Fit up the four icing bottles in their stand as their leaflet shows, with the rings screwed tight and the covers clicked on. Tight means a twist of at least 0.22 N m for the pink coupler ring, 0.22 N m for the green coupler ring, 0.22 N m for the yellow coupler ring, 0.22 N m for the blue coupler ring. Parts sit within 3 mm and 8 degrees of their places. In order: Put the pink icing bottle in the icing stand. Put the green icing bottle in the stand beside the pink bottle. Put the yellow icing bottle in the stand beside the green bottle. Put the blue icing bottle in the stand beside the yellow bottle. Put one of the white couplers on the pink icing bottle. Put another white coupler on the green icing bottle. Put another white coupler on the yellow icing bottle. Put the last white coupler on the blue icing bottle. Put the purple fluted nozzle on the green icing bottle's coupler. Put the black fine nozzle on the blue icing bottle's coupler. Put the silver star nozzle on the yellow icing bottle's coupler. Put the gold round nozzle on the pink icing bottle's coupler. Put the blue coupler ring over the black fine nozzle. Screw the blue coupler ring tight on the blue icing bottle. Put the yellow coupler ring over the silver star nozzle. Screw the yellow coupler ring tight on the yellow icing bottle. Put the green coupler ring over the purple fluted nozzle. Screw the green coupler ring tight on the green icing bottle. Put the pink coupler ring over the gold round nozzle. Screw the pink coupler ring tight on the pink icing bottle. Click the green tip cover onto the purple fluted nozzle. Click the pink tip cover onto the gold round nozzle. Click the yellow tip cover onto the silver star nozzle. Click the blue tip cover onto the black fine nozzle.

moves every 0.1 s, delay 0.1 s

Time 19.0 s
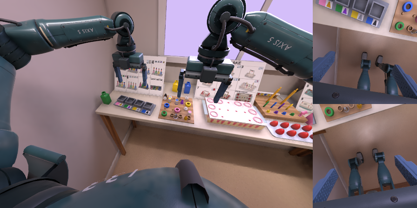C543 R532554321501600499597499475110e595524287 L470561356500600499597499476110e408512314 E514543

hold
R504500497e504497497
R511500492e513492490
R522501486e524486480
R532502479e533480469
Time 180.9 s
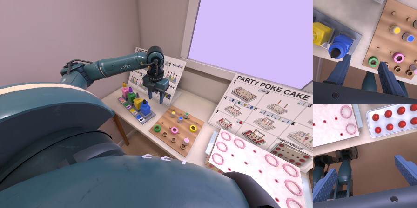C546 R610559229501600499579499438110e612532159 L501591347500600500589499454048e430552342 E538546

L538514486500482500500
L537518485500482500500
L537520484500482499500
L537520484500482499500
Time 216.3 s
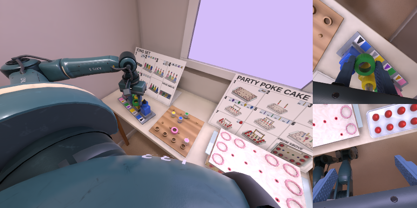C546 R610559229501600499579499438110e612532160 L469593349499600501400499508037e398536323 E538546

L486493529500454500500
L488495531501454500500
L489496533501455501500
L490497534500454501500
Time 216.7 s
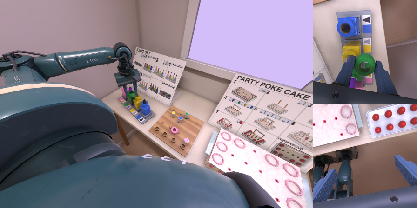C546 R610559229501600499579499438110e612532160 L463590363499600501419500441037e399538324 E538546

L490497534500454500500
L490498532501456500500
L491500529501459500500
L495508519500473500500
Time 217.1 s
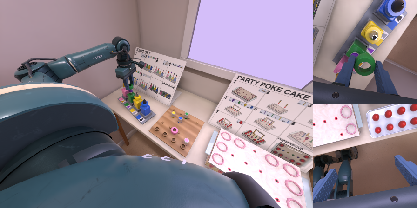C546 R610559229501600499579499438110e612532160 L458589377499600500476499403037e404545328 E538546

L497515510500487501500
L499516503501495501500
L500513500
L500507500
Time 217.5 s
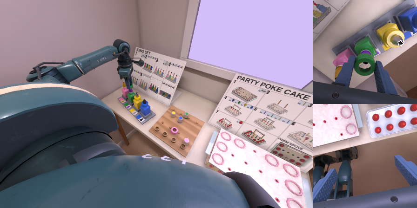C546 R610559229501600499579499438110e612532160 L457595381498600500496500400037e405547328 E538546

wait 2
L500500500
hold
L501502499
L501505497
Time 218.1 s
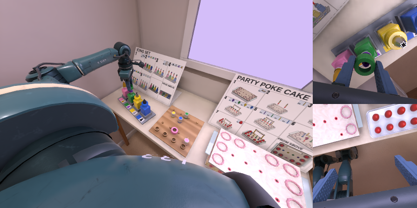C546 R610559229501600499579499438110e612532160 L457596381498600500495500400037e405547328 E538546

L501505497
L500504499
L500505500
L500506500499499500500
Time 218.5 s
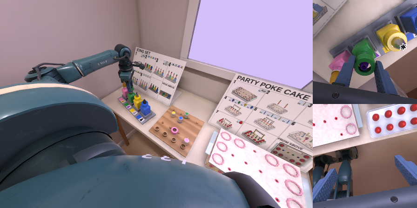C546 R610559229501600499579499438110e612532160 L458598381498600500495500400037e405548328 E538546

L500505500500494499500
L500504500500486499500
L500504500500483500500
L500505500500482500500
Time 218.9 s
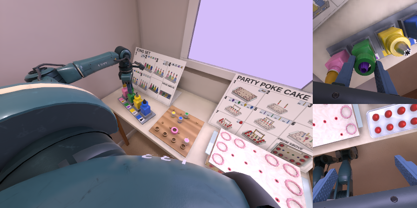C546 R610559229501600499579499438110e612532160 L458600381499600499512499401037e405548327 E538546

L500505500500482500500
L499505500500483500500
L500500500500502500500
hold
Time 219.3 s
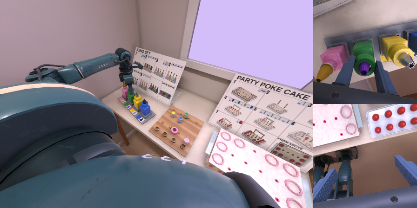C546 R610559229501600499579499438110e612532160 L457601381499600499528500404037e404548327 E538546

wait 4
L500500500500500500505
L499500500
L498501501500502500500
L499502501500517500500
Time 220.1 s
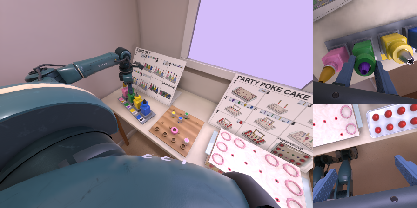C546 R610559229501600499579499438110e612532160 L457601381499600499524500403037e404548327 E538546

L500502500500535500500
L500502500500543500500
L500502500500544500500
L500502500500545500500
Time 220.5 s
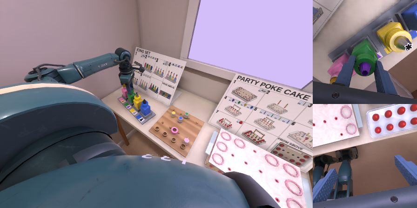C546 R610559229501600499579499438110e612532160 L457602381499600500473500404037e404548327 E538546

L500502500500546500500
L499503500501545500500
L500503501501545500500
L500503501500545500500
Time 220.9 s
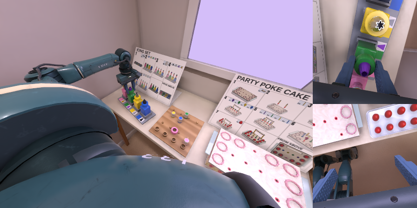C546 R610559229501600499579499438110e612532160 L457603381500600500417500444037e404547327 E538546

L500502501500546500500
L500502501501546500500
L501503501501545500500
L501502501500545500500
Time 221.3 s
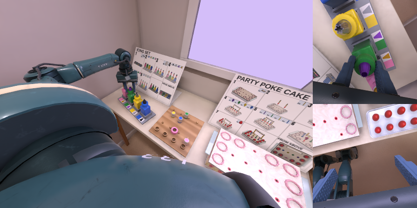C546 R610559229501600499579499438110e612532160 L457603381500600501400499510037e404547327 E538546

L501502501500546500500
L501502500500545499500
L501503500500545499500
L501502500500546500500
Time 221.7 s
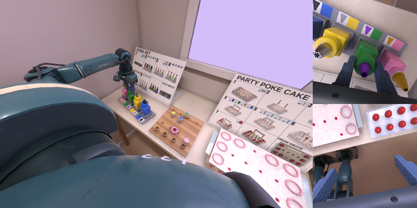C546 R610559229501600499579499438110e612532160 L457603381500600500429500571037e404547328 E538546

L501502500500546500500
L501502500500545499500
L501503500500545499500
L501502500500545500500
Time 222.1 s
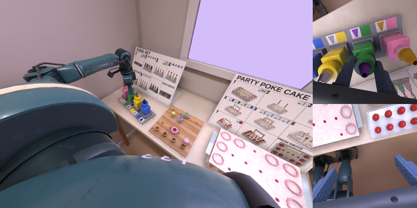C546 R610559229501600499579499438110e612532160 L456603381501600500491500600037e404546328 E538546

L502502500500546500500
L501502500500546500500
L501503500500546499500
L501503500500546499500
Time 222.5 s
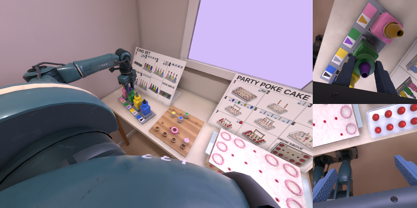C546 R610559229501600499579499438110e612532160 L456603381501600500557500582037e404546328 E538546

L501502500500545500500
L501502500500546500500
L501503499500546500500
L501503499500546500500
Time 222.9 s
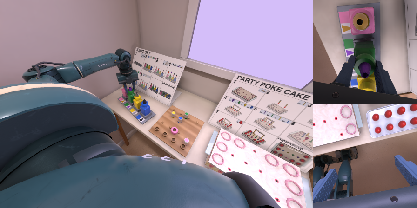C546 R610559229501600499579499438110e612532160 L456603381500600499596500526037e404546328 E538546

L501502499500546500500
L501502500499544500500
L501503500499539500500
L501502499500530500500
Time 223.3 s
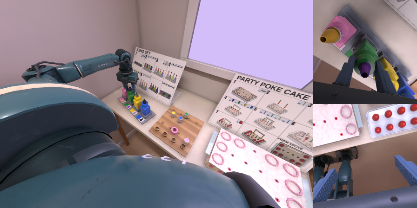C546 R610559229501600499579499438110e612532160 L457603381500600499592500460037e404546328 E538546

L500502499500517500500
hold
hold
L500502500500499500514
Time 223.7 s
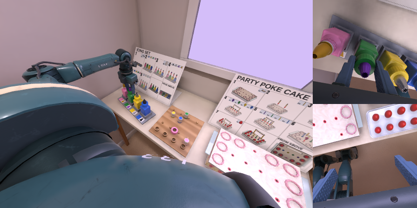C546 R610559229501600499579499438110e612532160 L457603381500600499581500441037e404546328 E538546

L500502500500499500510
hold
hold
hold
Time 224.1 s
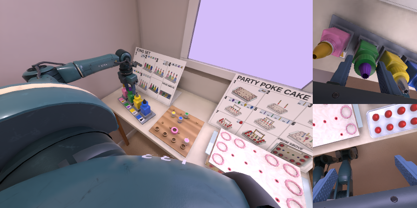C546 R610559229501600499579499438110e612532160 L457603381499600499581500442047e404546328 E538546

L501500499500485500500
L501500499500461500500
L500500500500446500500
L500500501500442500500
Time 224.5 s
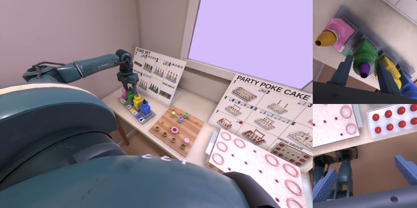C546 R610559229501600499579499438110e612532160 L457603381500600499599500488047e404546328 E538546

L500500501500442500500
L500500500500441500500
L500500500500441500500
L500500499500442500500
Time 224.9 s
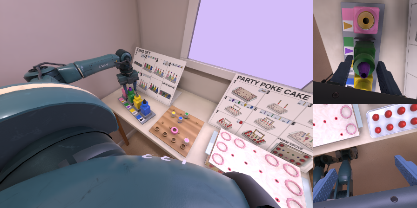C546 R610559229501600499579499438110e612532160 L457603381501600499571500570047e404547328 E538546

L500501499501441500500
L500500500501442500500
L500500500500441500500
L499500500500442500500
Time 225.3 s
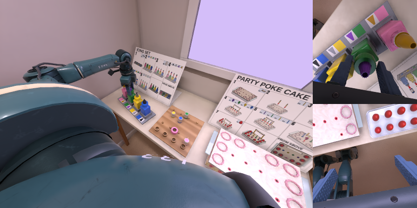C546 R610559229501600499579499438110e612532160 L457604381501600501490500599047e404547327 E538546

L499500500500441500500
L500500501500442500500
L500501501500441500500
L500501500500441500500
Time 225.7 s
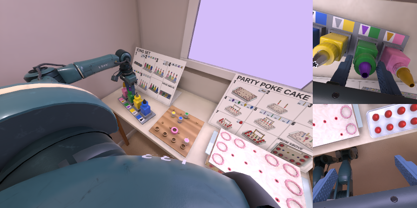C546 R610559229501600499579499438110e612532160 L457604381500600501416500554047e404548327 E538546

L500500500500442500500
L500499500500442500500
L500500500500441500500
L500500500500441500500
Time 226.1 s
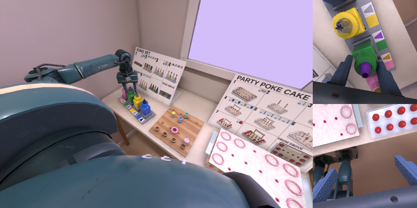C546 R610559229501600499579499438110e612532160 L457604381500600501405500467047e404548327 E538546

L500500500500442500500
L500500500500442500486
L500500500500457500500
L500500500500482500500
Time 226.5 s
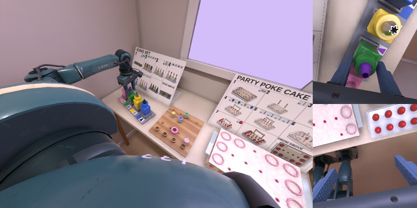C546 R610559229501600499579499438110e612532160 L457604381499600500457500410038e404548327 E538546

L500500500500496500500
hold
L500500500500516500500
L500500500500540500500
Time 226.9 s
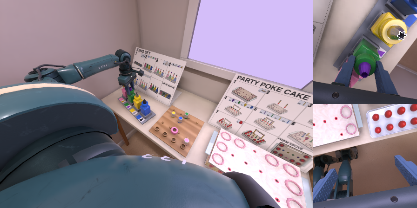C546 R610559229501600499579499438110e612532160 L457604381499600500452500413037e404548327 E538546

L500500500500554500500
L500499500500558500500
L500499500500559500500
L501500500500559500500
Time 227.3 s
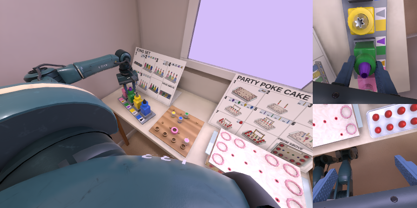C546 R610559229501600499579499438110e612532159 L457604381500600500402500479037e404548327 E538546

L501500500500559500500
L500500499500558500500
L500500500500559500500
L500500500500558500500
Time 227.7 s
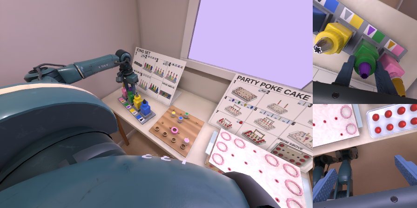C546 R610559229501600499579499438110e612532160 L457604381500600501423500563037e404547327 E538546

L500500500500559500500
L500500500500559499500
L500500500500558499500
L500499500500558500500
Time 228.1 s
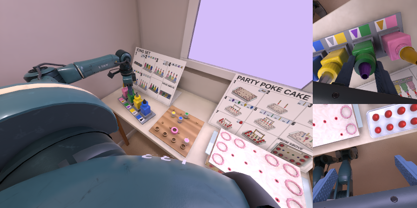C546 R610559229501600499579499438110e612532160 L457604381501600500501500600037e404547327 E538546

L501499500501559500500
L501500501500559500500
L500500501500559499500
L500499500500559499500
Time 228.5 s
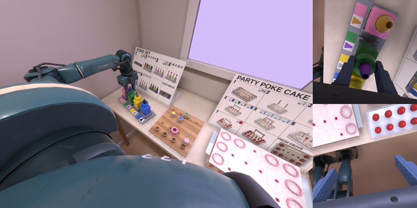C546 R610559229501600499579499438110e612532160 L457604381501600499579500561037e404547328 E538546

L500500500501559500500
L501500500500559500500
L501500500500558500500
L501500500500557499500
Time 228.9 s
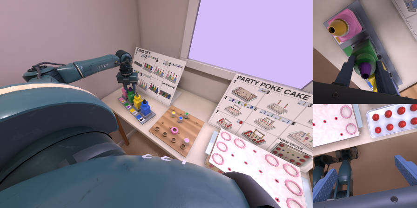C546 R610559229501600499579499438110e612532160 L457604381499600499597500476037e404546327 E538546

L501500500500542499500
L501500500500519500500
hold
hold
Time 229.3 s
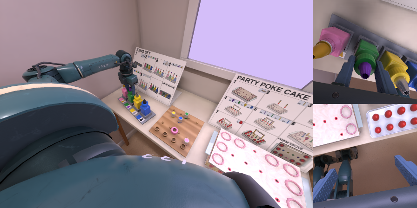C546 R610559229501600499579499438110e612532160 L457604381499600499581500442037e404546327 E538546

L500500500500500499514
L500500500500500499509
L500500500
hold
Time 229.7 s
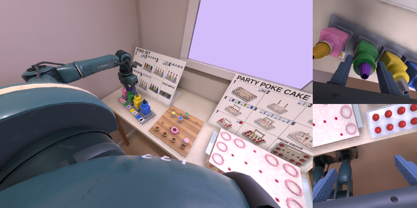C546 R610559229501600499579499438110e612532160 L457604381500600499581500442046e404546327 E538546

L500500500500495500500
L500500500500473500500
L500500500500452500500
L500500500500443500500
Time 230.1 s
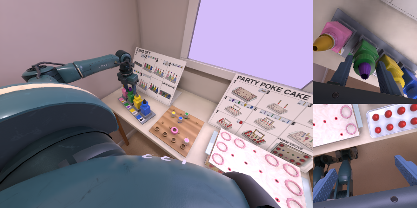C546 R610559229501600499579499438110e612532160 L457604381500600499597500477046e404546327 E538546

L500500500500442500500
L500500500500442500500
L499500500500441500500
L499500500500441500500
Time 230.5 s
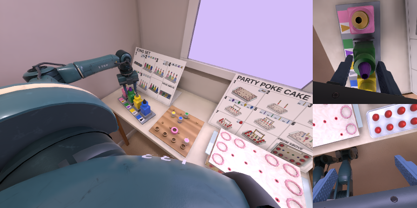C546 R610559229501600499579499438110e612532160 L457604381501600500579500562046e404547327 E538546

L500500500500442500500
L501500500500442500500
L500500500500441500500
L500500500500441500500
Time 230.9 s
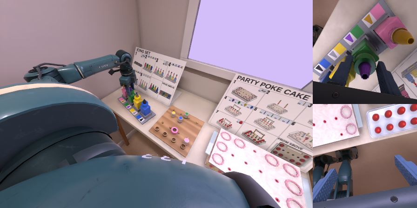C546 R610559229501600499579499438110e612532160 L457604381501600500501500600046e404547327 E538546

L500500500500441500500
L500500500500442500500
L500500501500441500500
L500500501500442500500
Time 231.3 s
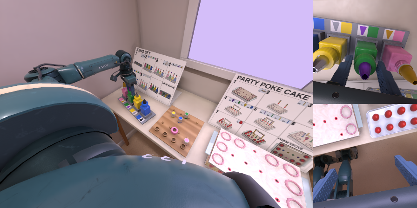C546 R610559229501600499579499438110e612532160 L457604381500600501422500563046e404548327 E538546

L500500500500442500500
L500500499500442500500
L500500500500441500500
L500500500500442501500
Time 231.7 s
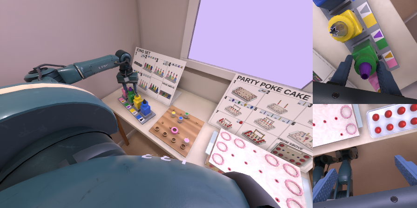C546 R610559229501600499579499438110e612532160 L457604381500600501402500478046e404548327 E538546

L500500500500442501500
L500500500500442500500
L500500500500448500486
L500500500500469500500
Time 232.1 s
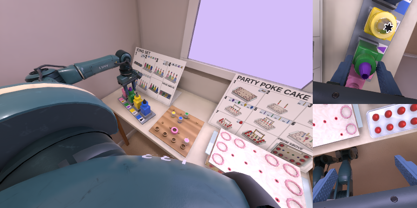C546 R610559229501600499579499438110e612532160 L457604381499600500452499412046e404549327 E538546

hold
hold
L500500500500506500500
L500500500500527500500
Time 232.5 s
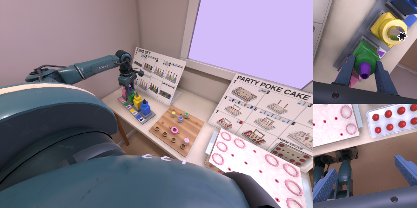C546 R610559229501600499579499438110e612532160 L457604381499600500457499410038e404549327 E538546

L501500500500548500500
L501500500500557500500
L500500500500559500500
L500500500500559499500
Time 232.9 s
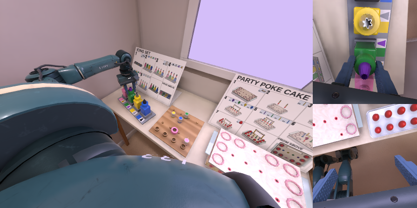C546 R610559229501600499579499438110e612532160 L457604381499600501405499469038e404548327 E538546

L500500500500559499500
L501500500500558500500
L501500500500558500500
L500500500500558500500
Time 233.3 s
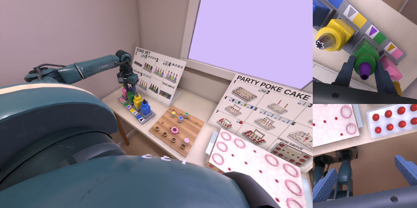C546 R610559229501600499579499438110e612532160 L457604381500600501416499554038e404548327 E538546

L500500501500559500500
L500501501500559500500
L500501500500558500500
L500501500500559499500
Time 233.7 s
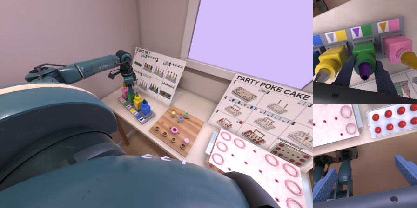C546 R610559229501600499579499438110e612532160 L457604381500600500490500599038e404547328 E538546

L500501500500559499500
L500500501500559500500
L501500501500559500500
L501500501500559500500
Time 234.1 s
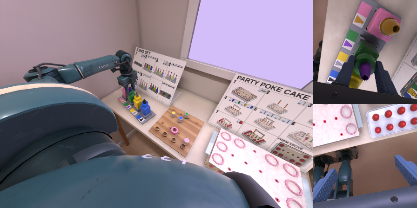C546 R610559229501600499579499438110e612532160 L457605381501600499572500570038e404547328 E538546

L501501501501559499500
L500501500501558499500
L500501500500558500500
L500501501500559500500
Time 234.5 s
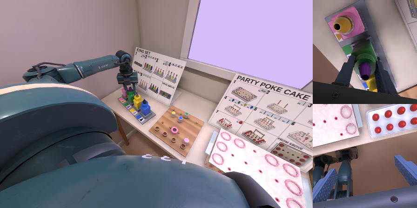C546 R610559229501600499579499438110e612532160 L457605381500600499599500488038e404547328 E538546

L501501501500553500500
L501500500500531500500
hold
L500500500500501499500
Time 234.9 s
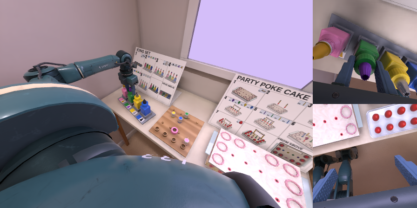C546 R610559229501600499579499438110e612532160 L457605381499600499582500442038e404547328 E538546

hold
hold
L501500500500500500514
L501500500500500500509
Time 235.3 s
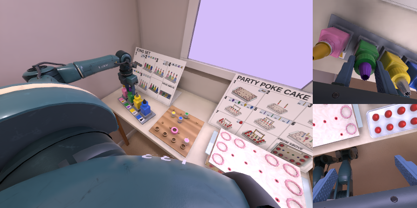C546 R610559229501600499579499438110e612532160 L457605381500600499581500442041e404546328 E538546

hold
hold
L499500500500496500500
L499500500500479500500
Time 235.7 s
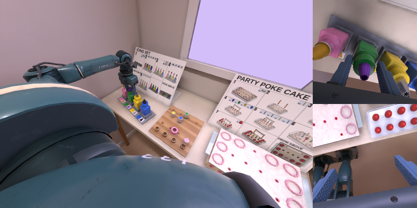C546 R610559229501600499579499438110e612532160 L457605381500600499583500444047e404546328 E538546

L500500500500461500500
L500500500500450500500
L500500500500444500500
L500500500500442500500
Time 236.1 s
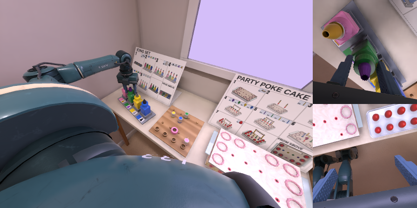C546 R610559229501600499579499438110e612532160 L457605381500600499599500512047e404547327 E538546

L500500500500441500500
L500500500500442500500
L500500500500442500500
L500500500500441500500
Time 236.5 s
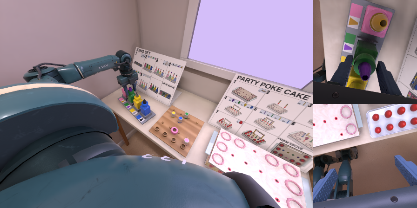C546 R610559229501600499579499438110e612532160 L457605381501600500553500585047e404547327 E538546

L500500500500441500500
L500500500500442500500
L500500500500442500500
L500500500500442500500
